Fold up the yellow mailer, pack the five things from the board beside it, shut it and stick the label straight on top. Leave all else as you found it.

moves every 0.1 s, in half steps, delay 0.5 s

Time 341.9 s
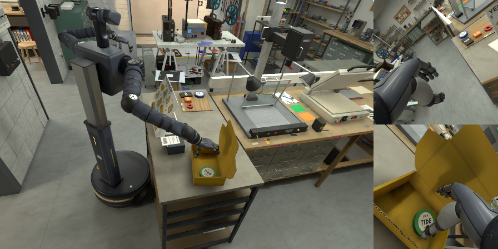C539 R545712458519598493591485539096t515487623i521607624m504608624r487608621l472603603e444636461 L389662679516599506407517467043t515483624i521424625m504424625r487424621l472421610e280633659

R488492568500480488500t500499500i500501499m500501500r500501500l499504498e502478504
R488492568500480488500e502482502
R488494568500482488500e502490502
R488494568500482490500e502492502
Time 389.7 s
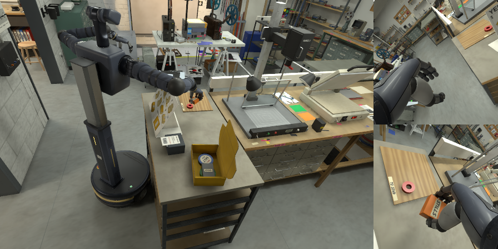C539 R533707578500600500565500576049t515515624i521578626m504579625r487579621l472573609e495629486 L389662679516599506407517467043t515483624i521424625m504424625r487424621l472421610e280634659

R512498424500528500500
R508500424500522500500e455492471
R506502422498516500500
R502504422498514500500
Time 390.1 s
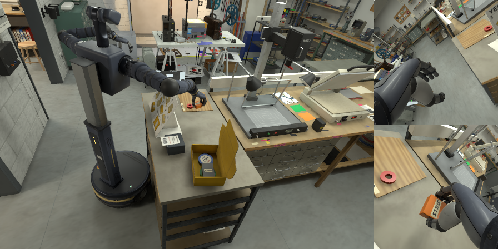C539 R538706562500600500585500553049t515515624i521578626m504579625r487579621l472573609e487626479 L389662679516599506407517467043t515483624i521424625m504424625r487424621l472421610e280634659

R500506422500514500500
R502506422500514500500
R504506422500514500500
R504506422500512500500e464490487
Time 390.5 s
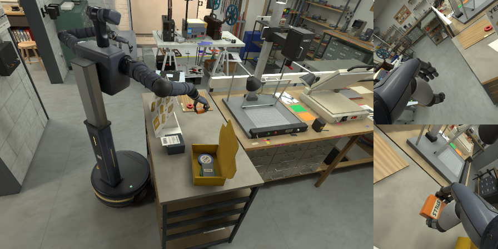C539 R541706546500600500593500536049t515515624i521578626m504579625r487579621l472573609e478624473 L389662679516599506407517467043t515483624i521424625m504424625r487424621l472421610e280634659

R502508424500512500500
R502506424500514500500
R502506422498514500500
R504506422498512500500
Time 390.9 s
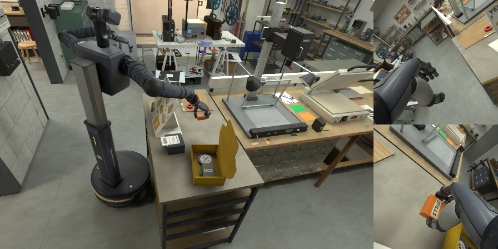C539 R541707529500600500597500526049t515515624i521578626m504578625r487579621l472573609e469620469 L389662679516599506407517467043t515483624i521424625m504424625r487424621l472421610e280634659

R506506422500510500500
R510508422500508500500
R512510424500506500500
R514510426500504500500
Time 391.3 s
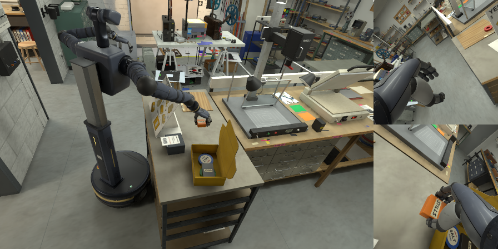C539 R542708512500600500599500516049t515515624i521578626m504578625r487579621l472573609e462618467 L389662679516599506407517467043t515483624i521424625m504424625r487424621l472421610e280634659

R512508428500504500500e541454533
R512506428498504498500
R512506434498504498500e577452562
R511510442e575474556
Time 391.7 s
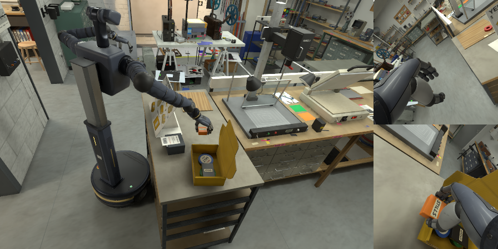C539 R544710495500600500600500509049t515515624i521578626m504578625r487579621l472573609e462612468 L389662679516599506407517467043t515483624i521424625m504424625r487424621l472421610e280634659

R511524454500502502500e551510527
R511536464
R509538474
R508530482
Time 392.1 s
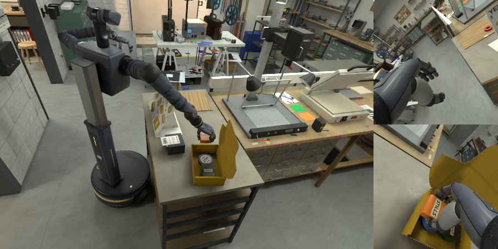C539 R547712479501600500600499506049t515515624i521578626m504578625r487579621l472573609e475601479 L389662679516599506407517467043t515483624i521424625m504424625r487424621l472421610e280634659

R506516492
hold
hold
hold
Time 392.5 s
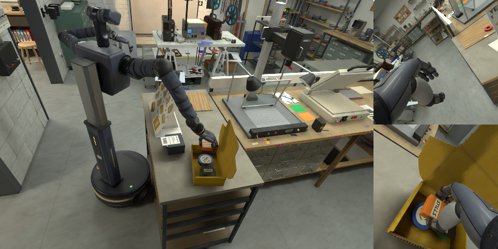C539 R549718470500600500600500505049t515515624i521578626m504578625r487579621l472573609e484606482 L389662679516599506407517467043t515483624i521424625m504424625r487424621l472421610e280634659

R500506500
R500514500
R500520498
R502524498
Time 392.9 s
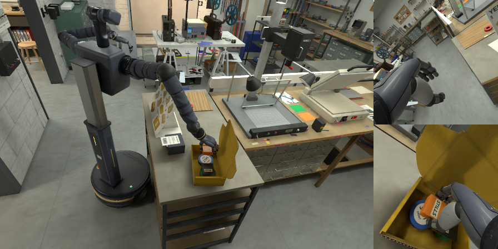C539 R550721468500600500600500505049t515515624i521578626m504578625r487579621l472573609e485608482 L389662679516599506407517467043t515483624i521424625m504424625r487424621l472421610e280634659

R502526498
R502528498
R500528498
R500528498
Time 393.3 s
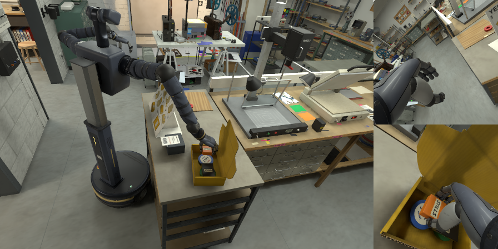C539 R550723468500600500600500505049t515515624i521578626m504578625r487579621l472573609e485610482 L389662679516599506407517467043t515483624i521424625m504424625r487424621l472421610e280634659

R500528498
R500526500t502535491r501497500
R500520500
R500514500
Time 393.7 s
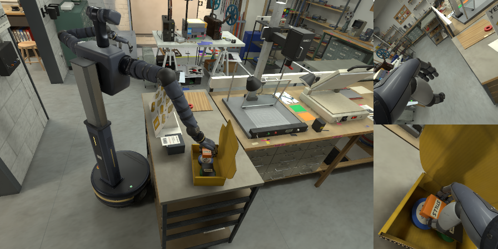C539 R550730468500600500600500505049t515515624i521578626m504578625r487579621l472573609e487616481 L389662679516599506407517467043t515483624i521424625m504424625r487424621l472421610e280634659

R498508500
hold
hold
hold
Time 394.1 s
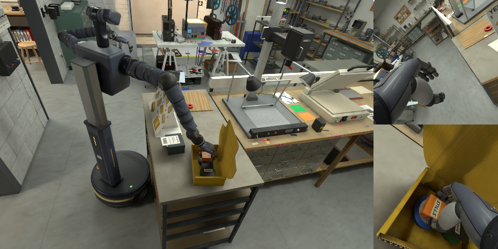C539 R550735468500600500600500505049t515515624i521578626m504579625r488579622l472573609e488621481 L389662679516599506407517467043t515483624i521424625m504424625r487424621l472421610e280634659

hold
hold
Rt501518497i500490498m500495499r500498500
Rt500501500i500499500m500499500r500499500
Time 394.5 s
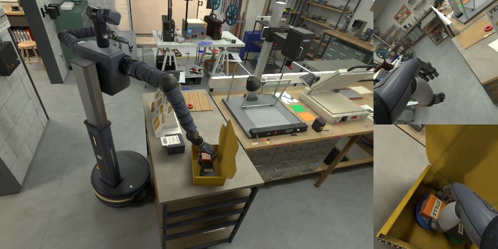C539 R550737468500600500600500505049t515515624i521578626m504579625r488579622l472573609e488622481 L389662679516599506407517467043t515483624i521424625m504424625r487424621l472421610e280634659

Rt500499500i500502500m500501500r500502500l500502500
Rt500498500i500503500m500503500r500503500l500503500
Rt500497500i500504500m500504500r500505500l500505500
Rt500492500i500507500m500507500r500508500l500512500
Rt500491500i500508500m500509500r500509500l500514499
Rt500494500i500505500m500506500r500505500l500510499
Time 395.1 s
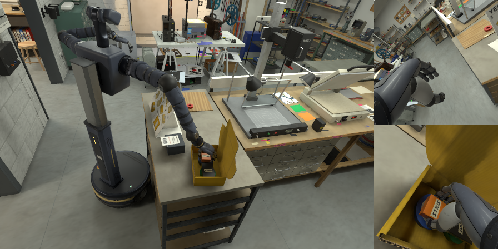C539 R550737468500600500600500505053t515512624i521580626m504580625r488580622l472574609e488622481 L389662679516599506407517467043t515483624i521424625m504424625r487424621l472421610e280634659

Rt500498500m500502500
Rt500501500
Rl500501500
hold
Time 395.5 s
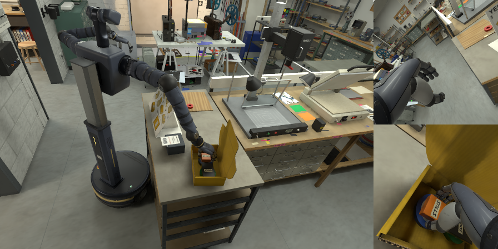C539 R550737468500600500600500505070t515504625i521589626m504589626r488589622l472589609e488622481 L389662679516599506407517467043t515483624i521424625m504424625r487424621l472421610e280634659

hold
R500486500
R500470498
R498454500
R496444504
R492438508
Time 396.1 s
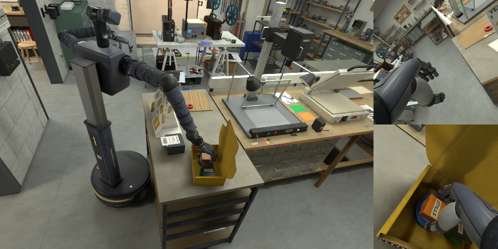C539 R550737468500600500600500505070t515504625i521589626m504589626r488590622l472592608e488622481 L389662679516599506407517467043t515483624i521424625m504424625r487424621l472421610e280634659

R488438518i500501500m500501500r500501500
R483446536
R481458552t500499500l500501500
R481464562e415506448
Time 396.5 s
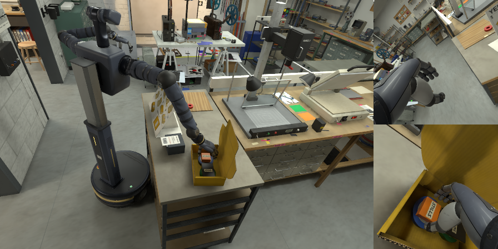C539 R550728468500600499600500505070t515504625i521589626m504589626r488590622l472592608e485614481 L389662679516599506407517467043t515483624i521424625m504424625r487424621l472421610e280634659

R483470564502498500500i500501500m500501500r500501500e413530446
R488478568
R492488574500496502500t500499500
R496490576500494500500
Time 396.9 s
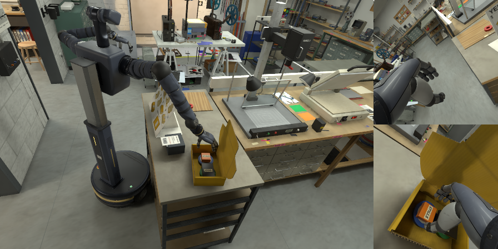C539 R547716475500600499600500505071t515504625i521590626m504590626r488590622l472592608e476604478 L389662679516599506407517467043t515483624i521424625m504424625r487424621l472421610e280634659

R496492578500494500500r500501500l500502499
R494492578500494500500
R494492576502492500500
R498494576502488500500
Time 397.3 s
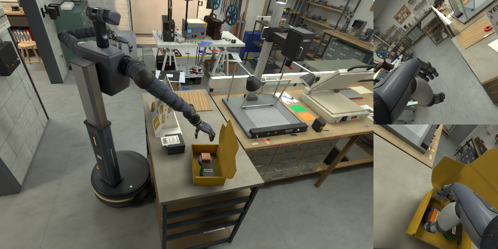C539 R544710492500600499600500507073t515503625i521591626m504591625r488591622l472591608e461613468 L389662679516599506407517467043t515483624i521424625m504424625r487424621l472421610e280634659

R500496576500486500500t500499500i500501500m500501500
R502496576500486500500
R504496576500486500500
R502496574500486502500
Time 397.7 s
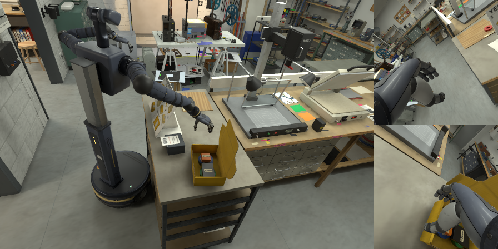C539 R543709506500600500599500511073t515503625i521591626m504591625r487592622l473590609e461618467 L389662679516599506407517467043t515483624i521424625m504424625r487424621l472421610e280634659

R502494574500486500500l499504499
R500494576500486500500
R502492578502486500500e540520519
R502492576500486500500
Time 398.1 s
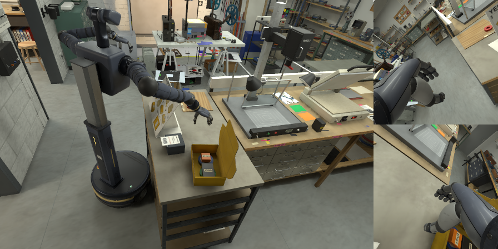C539 R543708523500600500598500522075t515502625i521592626m504592625r487592622l473590609e468620469 L389662679516599506407517467043t515483624i521424625m504424625r487424621l472421610e280634659

R500492574500486500500i500501500m500501500r500501500
R498496572500484500500
R496500572500478500500
R494504568500472500500
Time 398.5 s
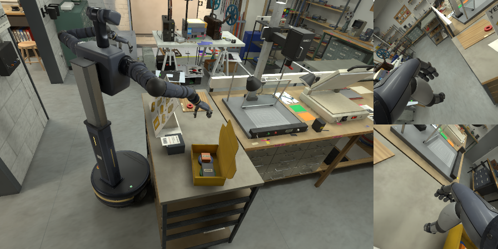C539 R543707539500600500595500532075t515502625i521592626m504592625r487592622l472594608e477623473 L389662679516599506407517467043t515483624i521424625m504424625r487424621l472421610e280634659

R491508562502466500500
R487508558502462500500
R487506560500462500500
R487506560500462500500
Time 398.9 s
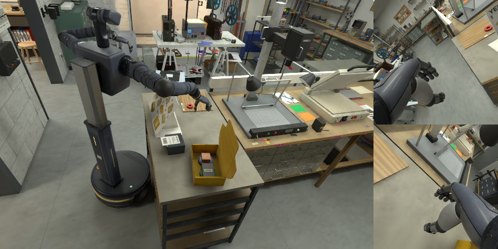C539 R543706555500600499590500544076t515502625i521592626m504592625r487593622l472594607e486626479 L389662679516599506407517467043t515483624i521424625m504424625r487424621l472421610e280634659

R487506560500462500500
R487508560500462500500
R489508560502462500500
R489508560502462500500
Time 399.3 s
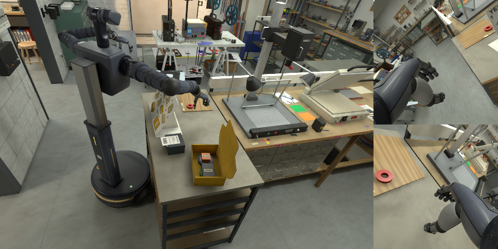C539 R540707571500600500572500569076t515502625i521592626m504592625r487593622l472594607e493627485 L389662679516599506407517467043t515483624i521424625m504424625r487424621l472421610e280634659

R491508560500462500500
R489508558500462500500
R489508558500462500500
R485514556500464500500
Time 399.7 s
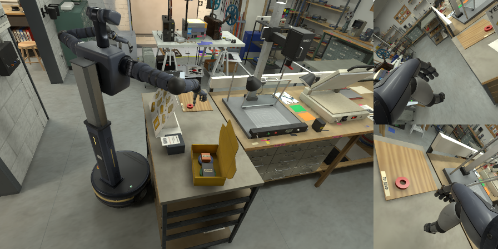C539 R538709582500600500553500585076t515502625i521592626m504592625r487593622l472594607e500630492 L389662679516599506407517467043t515483624i521424625m504424625r487424621l472421610e280634659

R483522556500468498500
R477534553500472498500
R473542549500476500500
R473544545502480500500
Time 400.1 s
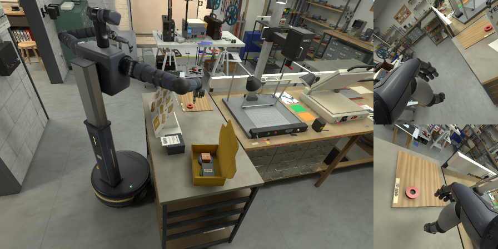C539 R535711597500600500523500597076t515502625i521592626m504592625r487593622l472594607e507634501 L389662679516599506407517467043t515483624i521424625m504424625r487424621l472421610e280634659

R477540541502482500500e515516544
R481532530500486500500
R487522522500490500500
R490512510
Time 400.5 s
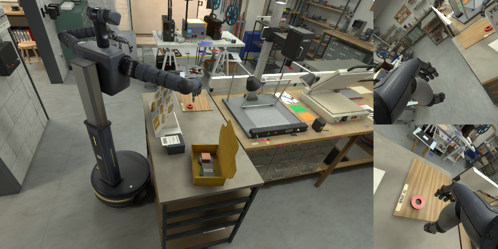C539 R531718607500600499505501600076t515502625i521592626m504592625r487593622l472594607e512640512 L389662679516599506407517467043t515483624i521424625m504424625r487424621l472421610e280634659

R496502504
hold
hold
R502506500
